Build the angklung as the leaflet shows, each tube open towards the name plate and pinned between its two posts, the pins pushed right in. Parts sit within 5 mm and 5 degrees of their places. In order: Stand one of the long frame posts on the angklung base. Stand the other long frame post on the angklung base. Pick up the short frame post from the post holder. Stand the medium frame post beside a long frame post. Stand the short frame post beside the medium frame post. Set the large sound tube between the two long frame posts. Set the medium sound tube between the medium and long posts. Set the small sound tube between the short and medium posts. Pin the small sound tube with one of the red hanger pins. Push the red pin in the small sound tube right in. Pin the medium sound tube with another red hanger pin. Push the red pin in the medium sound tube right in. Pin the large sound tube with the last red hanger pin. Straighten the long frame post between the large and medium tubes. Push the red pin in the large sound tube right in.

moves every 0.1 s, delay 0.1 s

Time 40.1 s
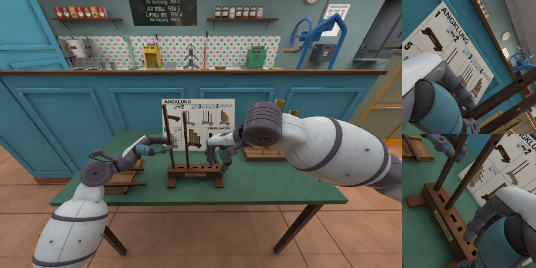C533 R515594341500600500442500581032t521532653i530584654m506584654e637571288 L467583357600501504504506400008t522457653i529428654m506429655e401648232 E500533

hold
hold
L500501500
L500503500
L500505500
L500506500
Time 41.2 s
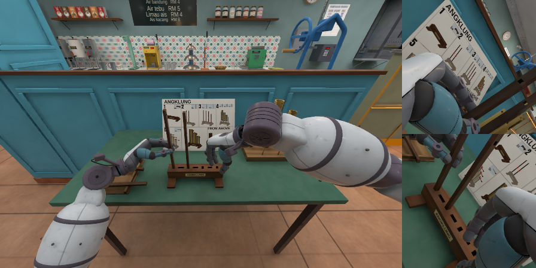C533 R515594341500600500442500581032t521532653i530584654m506584654e637571288 L466588357600501504504506400008t522457653i529428654m506429655e402649230 E500533

L500504500
L500504501
L500503501
L500503500
L500503500
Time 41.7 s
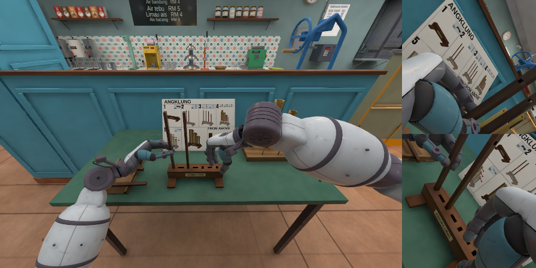C533 R515594341500600500442500581032t521532653i530584654m506584654e637571288 L466590357600501504504506400008t522457653i529428654m506429655e403650229 E500533

Lm500509495
L500503501500500500500
hold
hold
L500500500500500500500
hold
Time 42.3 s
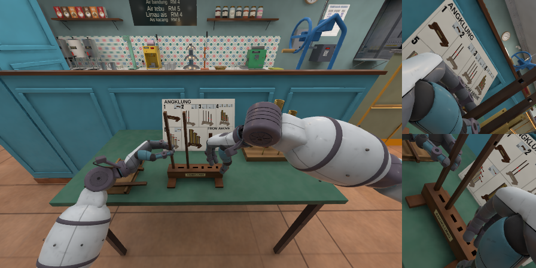C533 R515594341500600500442500581032t521532653i530584654m506584654e637571288 L466590357600500504504507400008t522457653i529428654m506429654e403650229 E500533

hold
hold
L500500500
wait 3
Lt500485496i500510497m501508497
Lt500493498i500505498m500504498
Lt500499500i500499500m499500500
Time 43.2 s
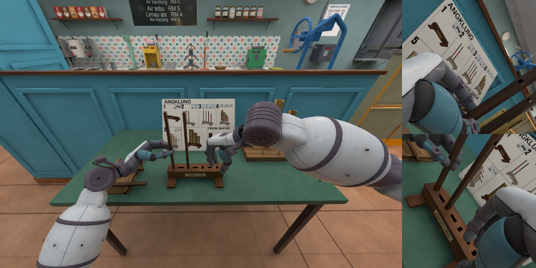C533 R515594341500600500442500581032t521532653i530584654m506584654e637571288 L467590357600500504504507400008t522458653i529428654m506429654e403650229 E500533

Lt500500499m500499500
Lt500501500i500499500
Li500499500m501499500
Lt500501500i500498500m500498500
Lt500505500i500495500m500494500
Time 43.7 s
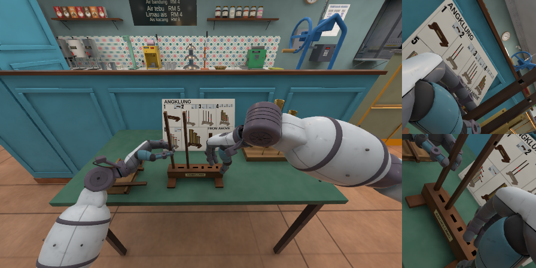C533 R515594341500600500442500581032t521532653i530584654m506584654e637571288 L466590357600500504504507400013t522460653i530426654m506428655e403650229 E500533

Li500494500m500493500
Li500496500
Lm500497500
hold
Lt499500500
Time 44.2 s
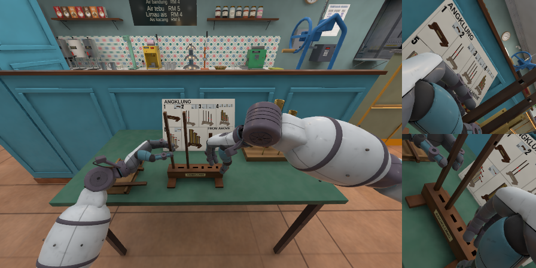C533 R515594341500600500442500581032t521532653i530584654m506584654e637571288 L466590357600500504504507400024t522465653i530420654m506420655e403650229 E500533

hold
hold
L498501500
L496502500
L492501500
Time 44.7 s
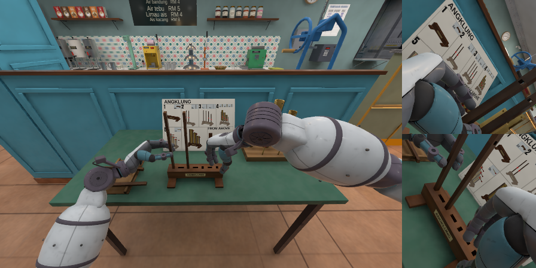C533 R515594341500600500442500581032t521532653i530584654m506584654e637571288 L466590357600500504504507400024t521465653i530420654m506420655e403650229 E500533

L488500500
L484500500500500501500
L482500500500500503500
L482500500500500506500
L481499501500500510500
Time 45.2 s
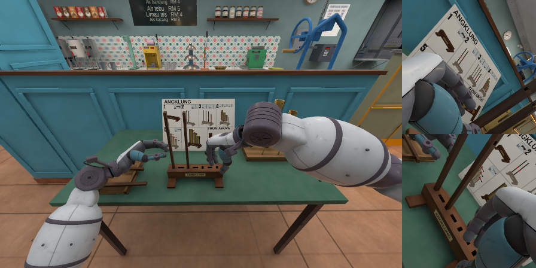C533 R515594341500600500442500581032t521532653i530584654m506584654e637571288 L458591357600503504504507400024t521465653i530420654m506420655e399648228 E500533

L480498501499500514500
L480498502499500516500
L481499502500501517500
L481499502500501518500
L481498502499500518500
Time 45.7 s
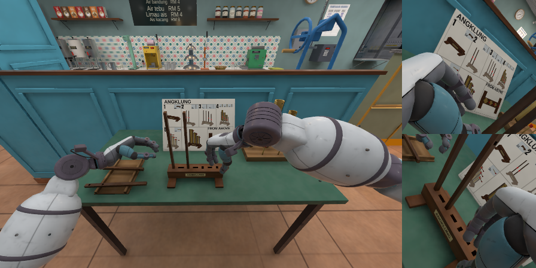C533 R515594341500600500442500581032t521532653i530584654m506584654e637571288 L446591358594534503501507400024t521465653i530420654m506420655e378635233 E500533

L482498502499500518500
L482499502500500518500
L481500502500500518500e476475509
L481499501500500518500
L482499500499500518500
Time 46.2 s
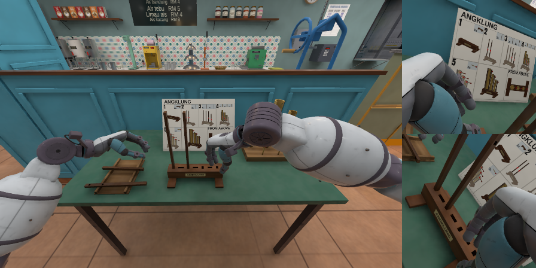C533 R515594341500600500442500581032t521532653i530584654m506584654e637571288 L437592358580560503499506400024t521465653i530420654m506420655e366624236 E500533

L482500501499500518500
L482503503500500518500
L483506503500500518500
L484509502500500518500
L485513501499500518500
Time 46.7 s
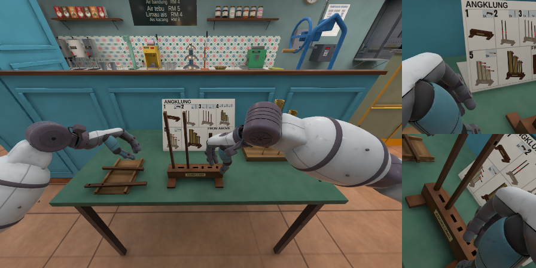C533 R515594341500600500442501581032t521532653i530584654m506584654e637571288 L426595359556583502498504400024t521465653i530420654m506420655e355610240 E500533

L486515502499500518500
L487517502500500518500
L487517502500500518500
L488518502500500517500
L488517504500500517500
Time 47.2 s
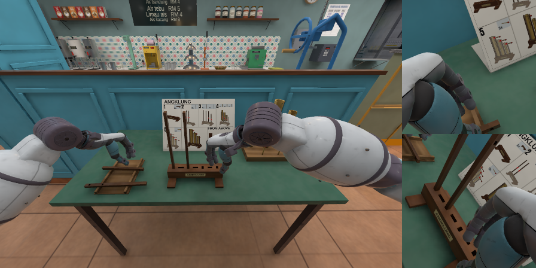C533 R515594341500600500442501581032t521532653i530584654m506584654e637571288 L417605360525597501497502400024t521465653i530420654m506420655e350601243 E500533

L489516503499500516500
L490513502500500514500
L493509501500500510500
L496506500500500506500
hold
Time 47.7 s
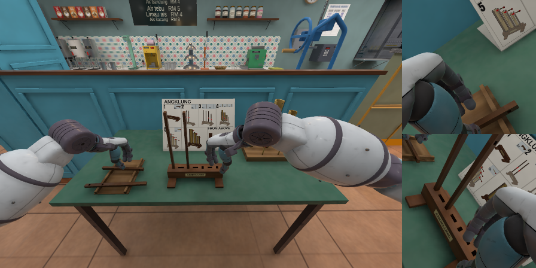C533 R515594341500600500442501581032t521532653i530584654m506584654e637571288 L411612361501600500497500400024t521465653i530420654m506420655e349598245 E500533

hold
L500500500
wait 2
L500501500
L500503500
L500506499
L500509499
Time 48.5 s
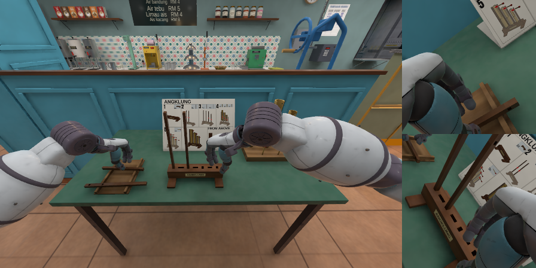C533 R515594341500600500442500581032t521532653i530584654m506584654e637571288 L411613361500600500496500400024t521465653i530420654m506420655e349598245 E500533

L500512499
L500513500
L500512501
L499510501500499500500
L500507501
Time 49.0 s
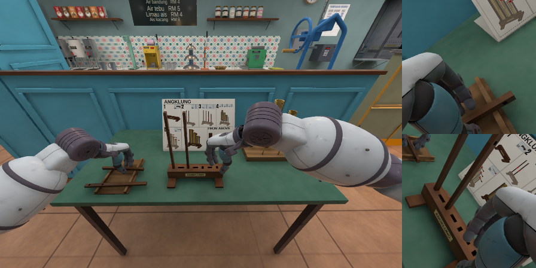C533 R515594341500600500442500581032t521532653i530584654m506584654e637571288 L411619361500600500497500400024t521465653i530420654m506420655e350600243 E500533

hold
L500501500
hold
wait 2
Lt500496500i500503500m500504500
Lt500494500i500504500m500505500
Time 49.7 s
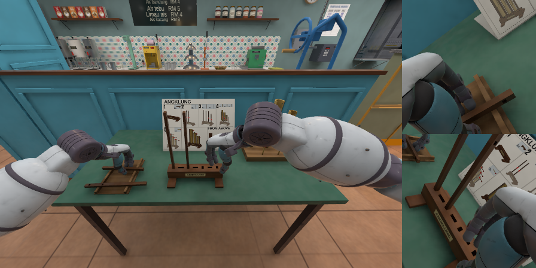C533 R515594341500600500442500581032t521532653i530584654m506584654e637571288 L410621361500600500497500400024t521465653i530420654m506420655e350601243 E500533

Li500504500m500505500
Lt500495500i500505500m500505500
Lt500495500i500504500m500505500
Lt500495500i500505500m500505500
Lt500495500i500505500m500506500
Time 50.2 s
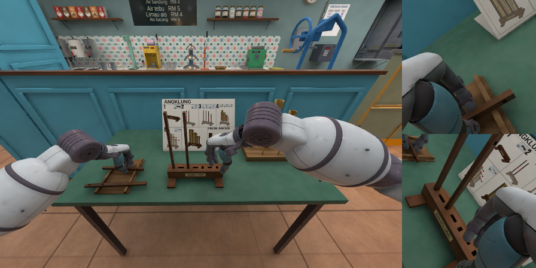C533 R515594341500600500442500581032t521532653i530584654m506584654e637571288 L410621361500600500497500400010t521457653i530426655m506427655e350601243 E500533

Lt500500499i500505500m500500499
Lt500495498i500502499m500502498
Lt501488496i500505498m500503498
Lt502481494i500508496m501506498
Lt502481494i500510496
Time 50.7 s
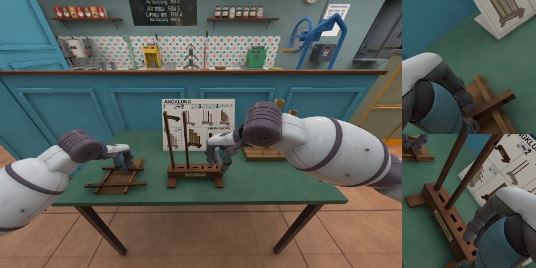C533 R515594341500600500442500581032t521532653i530584654m506584654e637571288 L410621361500600500497500400006t521456653i530429655m505429654e350601243 E500533

hold
Lt502483494m500506497
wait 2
Rt500502500i500498500m500498500 L500498500
Rt501504499i500499500m500499500 L500496500
R496500499t501511498i500495499m500497499 L500492500
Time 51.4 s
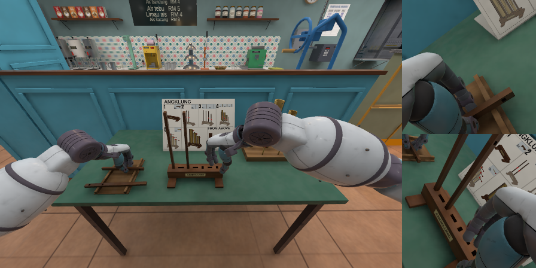C533 R515594341500600500442501581032t521532653i530584654m506584654e637571288 L410620361500600500497500400004t522454653i530429654m506429654e350601243 E500533

R489500497501501500500t500501500i500499500m500499500 L499489500
R478499493501503500500t500504500i500498500m500499500 L496486500500500499500
R469498490500505500500t499495501i500502501 L492485501500500498500
R460498487500505500500i500501501 L484483503500500495500
R454499486500506500500e456504533 L475482504500499491500
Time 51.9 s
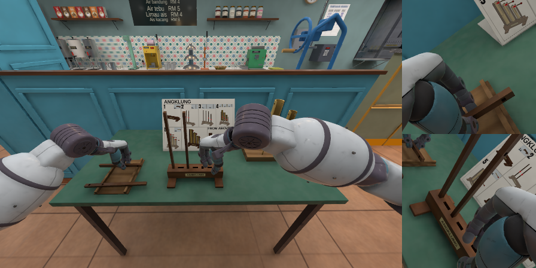C533 R506594338500600500445500584024t522538653i530581654m506582654e629573295 L409614361502600500497500400004t522454653i530429654m506429654e349598244 E500533

R451500485500506500500e450503534 L465479505500499488500
R450500486500507500500e447504532 L458478505500499485500
R452502490500507500500 L456478504500499484500
R455504495500507499500 L456478504500499484500
R456506499500507499500 L457479505500499485500e497498494
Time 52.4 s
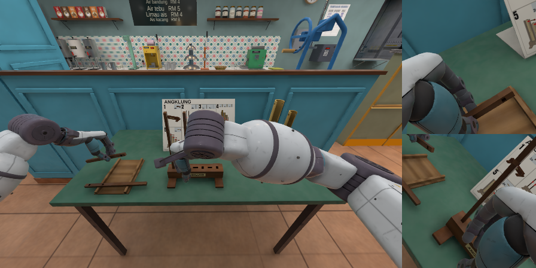C533 R481594331499600500456500590028t521534653i530582655m506582654e603576311 L391603364524597500499500400004t522454653i530429654m506429654e343592236 E500533

R455508500501507500500 L458481505500499485500e500501499
R455508502501507500500 L462483505499499486500
R455508503500507500500e451498513 L468484505500499489500
R456508503500507500500e457479515 L478489504500499493500
R457508504501507500500e461464516 L486494502500499496500
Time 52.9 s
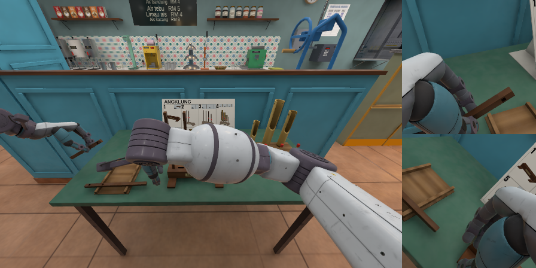C533 R456598331500600499469501595028t521534653i530582655m506582654e574578320 L371592366549587500500500400004t522454653i530429654m506429654e342591236 E500533

R460507506501507501500e462473511 L494496501500499498500
R463507506501507501500e462491505
R466509507500506501500e463502501
R467511507500505501500e465505499
R468513507501505500500e467505498 L500500500
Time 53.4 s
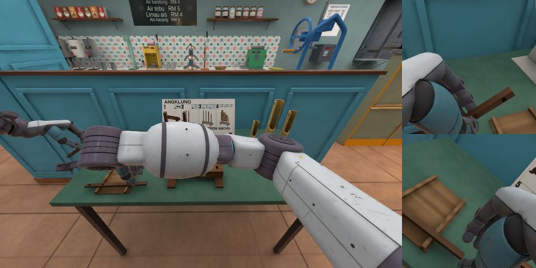C533 R435603334500600499482501598028t521534653i530582655m506582654e552568325 L368590367552585501501500400004t522454653i530429654m506429654e342591236 E500533

R468513507501505500500e467502497
R468513507501505501500e468490499
R469513506501505501500e471475502
R473511505500504501500e473474501 Lt501484495i499511496
R478508505500504501500e476487498
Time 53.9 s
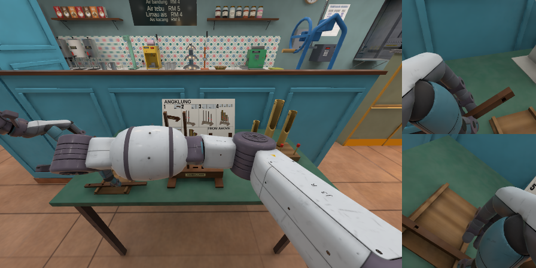C533 R417610338501600500491500600028t521534653i530582655m506582654e534564324 L368590367552585501501500400004t522454653i530429654m506429654e342591236 E500533

R485505503e483498497 L500500500
R491503502e491501498
hold
R500500500500501500500
hold
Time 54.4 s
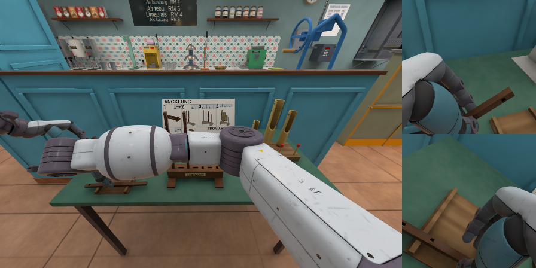C533 R410612339500600500495500600028t521534653i530582655m506582654e526561323 L368591367552585501501500400005t521454653i529429654m506429654e342591236 E500533

hold
R500502500
R500504501
R500506501
R500508501500499500500
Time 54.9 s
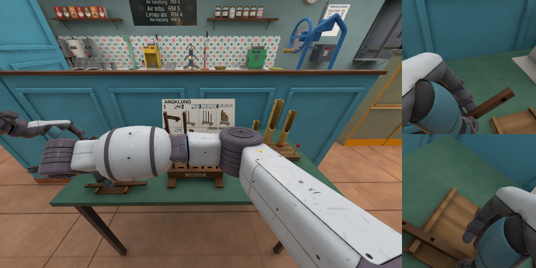C533 R410613339500600500496500600028t521534653i530582655m506582654e526561323 L368591367552585501501500400005t521454653i529429654m506429654e342591236 E500533

R500511501
R500513501
R500513501
R500511501
R500508501
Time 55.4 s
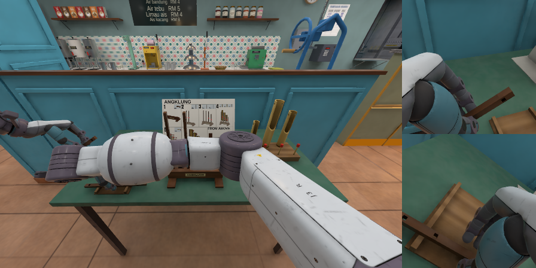C533 R410619340500600500495500600028t521534653i530582655m506582654e526565323 L368591367552585501501500400005t521454653i529429654m506429654e342591236 E500533

R500504501e501499501
R500502500
R500500500
hold
hold
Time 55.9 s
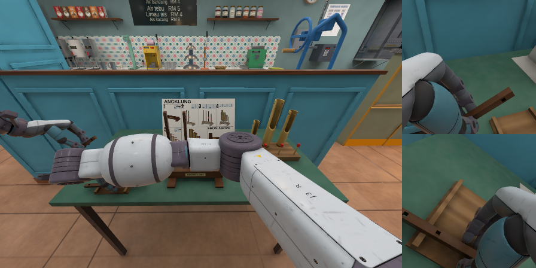C533 R410621340500600500495500600028t521534653i530582655m506582654e526565322 L368590367552585501501500400005t521454653i529429654m506429654e342591236 E500533

Rt500501500i500497499m500499500
Rt500505500i500494499m500496500
Ri500494500
Rm500496500
Rt500504500i500496500m500496500
Ri500495500m500496500
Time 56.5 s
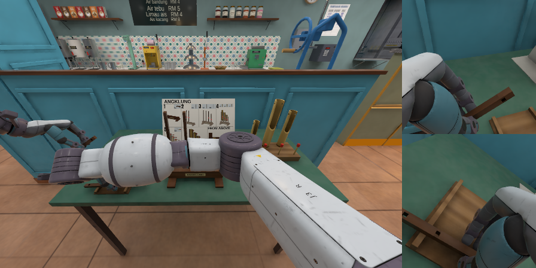C533 R410621340500600500495500600018t521539653i530576655m506578654e526565323 L368590367552585501501500400005t521454653i529429654m506429654e342591236 E500533

Rt500504500i500495500m500496500
Rt500504500i500495500m500496500
Rt500499500i500501500m500496500
Rt500501499i500498499m500501500
Rt501508498i500494498m500499499
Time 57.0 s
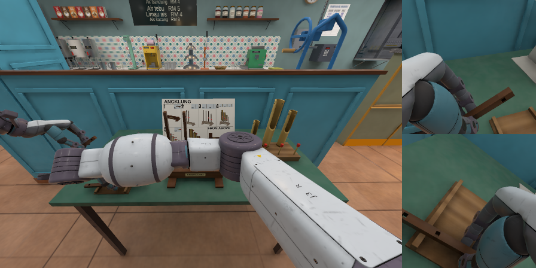C533 R410621340500600500495500600012t521541654i530572655m506573655e526565323 L368590367552585501501500400005t521454653i529429654m506429654e342591236 E500533

Rt502516496i500489497m500498499
Rt502519495i500487496m500495498
hold
Ri499487495m500494497
Rt502517494
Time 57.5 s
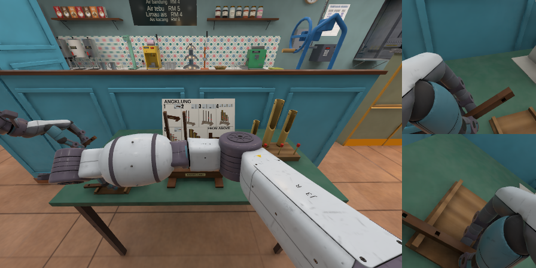C533 R410621340500600500495500600009t521543653i531571655m506573654e526565323 L368590367552585501501500400005t521454653i529429654m506429654e342591236 E500533

hold
hold
R500499500
R499497500
R499494500
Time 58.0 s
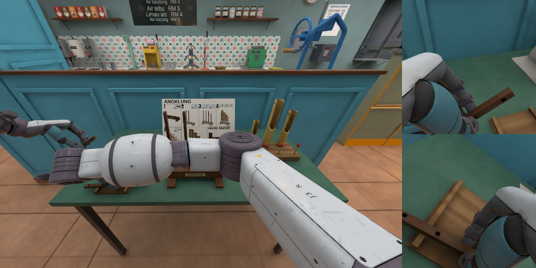C533 R410621340500600500495500600009t521543653i530571655m505573654e526565323 L368590367552585501501500400005t521454653i529429654m506429654e342591236 E500533

R500491499
R501488499500499501500
R502485499500500502500
R508481498500500504500e514493504
R514477496500500507500e525496505
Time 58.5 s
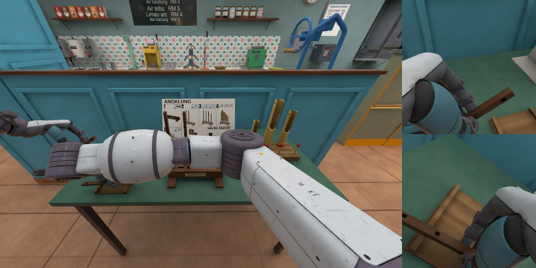C533 R410616339499600500495500600009t521542653i530571655m505572654e527563323 L368590367552585501501500400005t521454653i529429654m506429654e342591236 E500533

R522472494499500512500e539501506
R528470493499501515500e550505505
R532469493499501517500e554508502
R533470492499501518500e555513498
R536474492498501518500e559515495
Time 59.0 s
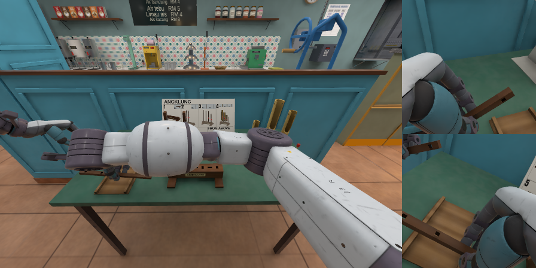C533 R421601336476597500496499600009t521542653i530571655m505572654e549564326 L368590367552585501501500400005t521454653i529429654m506429654e342591236 E500533

R539479493498500518500
R543483495499500518500 L503500499i500512495m500505498
R546487496499501518500e568524478 L506500498500500499500
R548490496498501518500e570523472 L511499497500500498500
R549491497498500518500e572524465 L515499495500501497500
